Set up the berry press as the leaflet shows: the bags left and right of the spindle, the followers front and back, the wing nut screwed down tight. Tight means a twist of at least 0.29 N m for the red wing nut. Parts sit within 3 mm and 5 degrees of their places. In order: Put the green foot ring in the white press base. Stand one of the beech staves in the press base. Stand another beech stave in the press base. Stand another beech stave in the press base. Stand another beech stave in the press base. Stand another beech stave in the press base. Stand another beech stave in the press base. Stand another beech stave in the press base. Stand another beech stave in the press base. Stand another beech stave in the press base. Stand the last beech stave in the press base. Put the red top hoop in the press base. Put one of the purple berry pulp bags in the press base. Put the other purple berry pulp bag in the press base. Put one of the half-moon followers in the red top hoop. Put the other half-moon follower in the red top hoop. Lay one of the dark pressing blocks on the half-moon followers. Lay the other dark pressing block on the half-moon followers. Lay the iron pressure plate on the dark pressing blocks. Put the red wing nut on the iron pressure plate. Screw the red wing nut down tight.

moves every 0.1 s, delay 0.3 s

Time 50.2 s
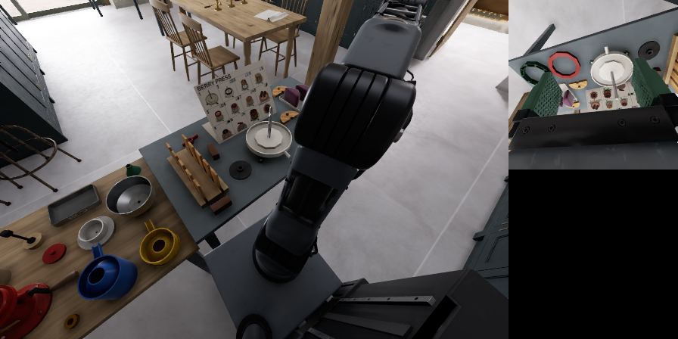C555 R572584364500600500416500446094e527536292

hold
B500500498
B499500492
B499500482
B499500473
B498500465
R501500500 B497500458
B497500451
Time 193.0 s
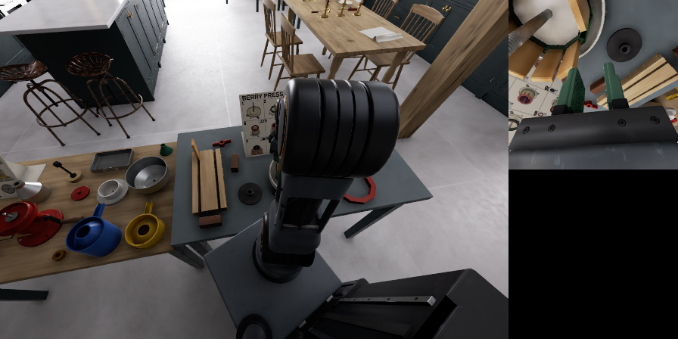C555 R523634355501600500446500416028e520535285

R454510520500513500500
R453510521500512500500
R452510521500512501500
R453510520501512501500
R453510520501512501500
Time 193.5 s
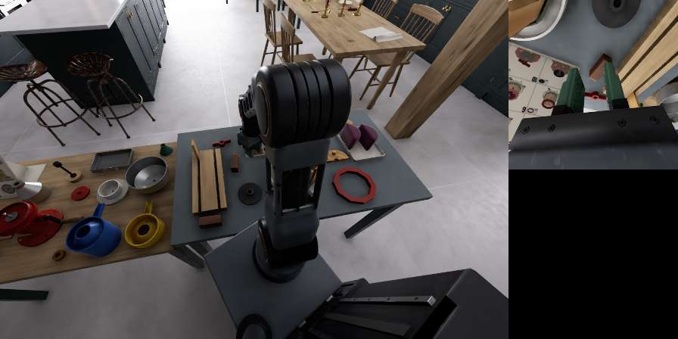C555 R497639366501600500428500431028e514538299

R453510520500512501500
R453510520500513501500
R452511520500513500500
R452511520500512500500
R453511520501512501500
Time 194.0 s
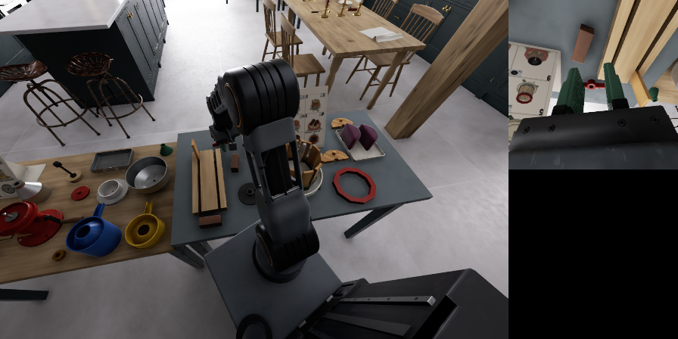C555 R472644377500600500414500449028e503545314

R453511520501512501500
R456511519500511501500
R461510518500510501500
R469508514500509500500
R476506510500506500500
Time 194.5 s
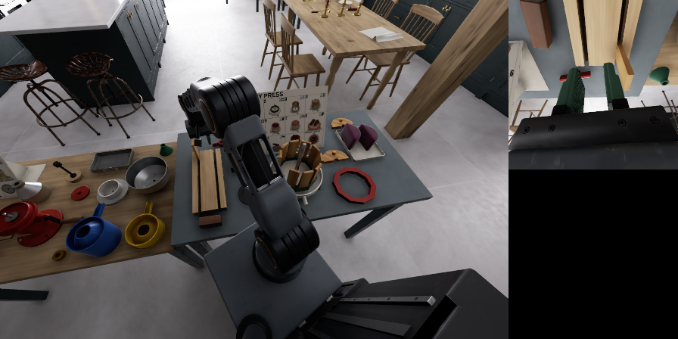C555 R446649388500600500405500470028e489558325

R485504507501504501500
R492503504
R496502502
R498501501500500500500
R500500500
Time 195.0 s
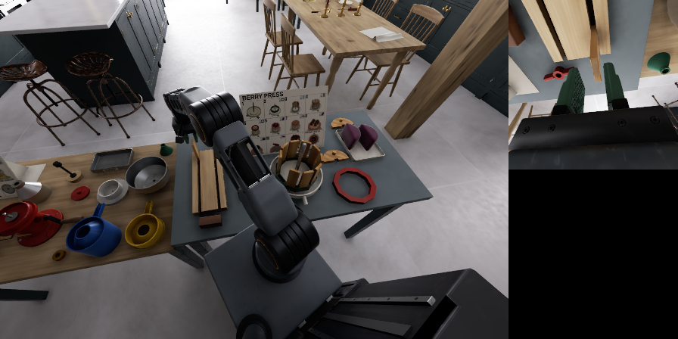C555 R433652394500600500402500482028e480570331

hold
hold
R500502500
R500505501
R500506501
R500505500
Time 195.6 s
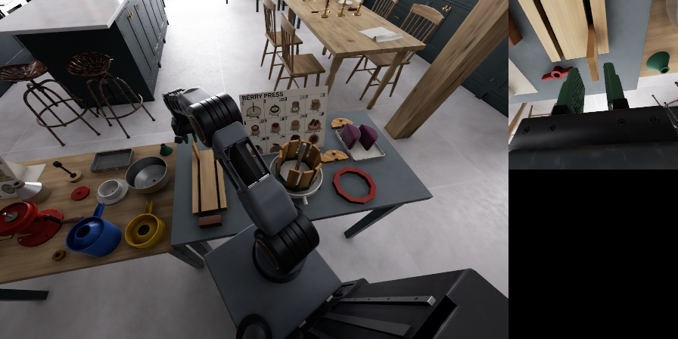C555 R432653395500600500402500482028e479571332

R500504500500501500500
R500505500
R500505500
R501505500
R501505500
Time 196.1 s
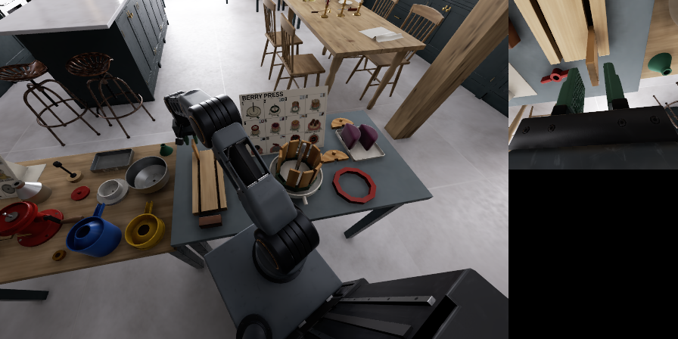C555 R432656395500600500402500483028e479573332

R500506500
R500506500
R500505500
R500505500
R500505500
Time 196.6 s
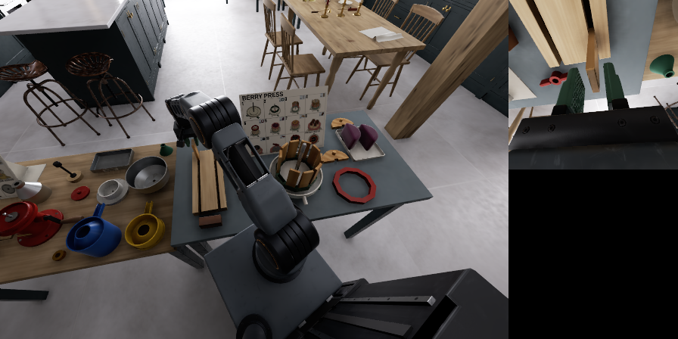C555 R432659395500600500402500483028e479574333

R500505500
R500504500
hold
hold
R500500500500500500472
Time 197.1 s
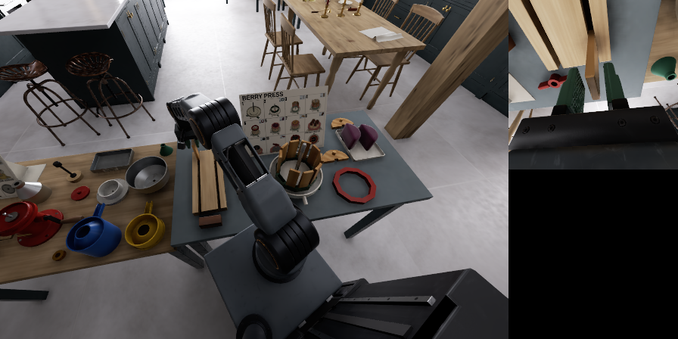C555 R432661395500600500402500483028e478575334

hold
hold
hold
hold
hold
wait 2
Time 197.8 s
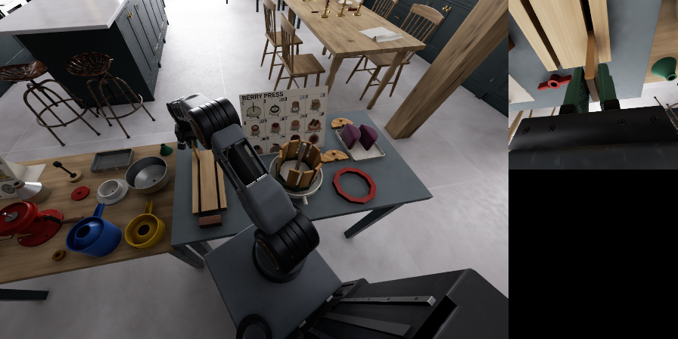C555 R432662395500600500402500483012e478575334

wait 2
R500491500
R500480500
R502468499
R507461498500499500500
R519461493500498500500
R532465488500497500500
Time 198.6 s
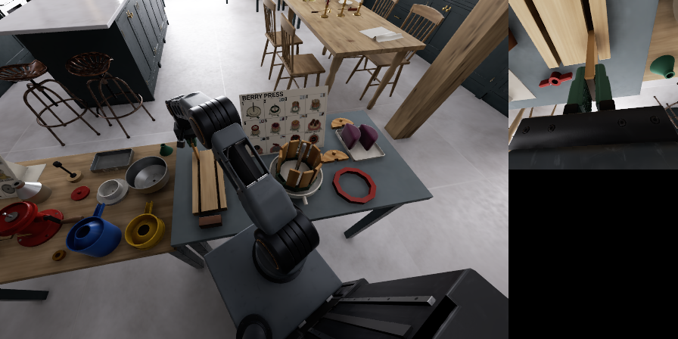C555 R432658395500600500402500483009e479574333

R540473485500496500500
R545478483499495499500
R546482482499495499500
R547482481500495500500
R547482482500496500500
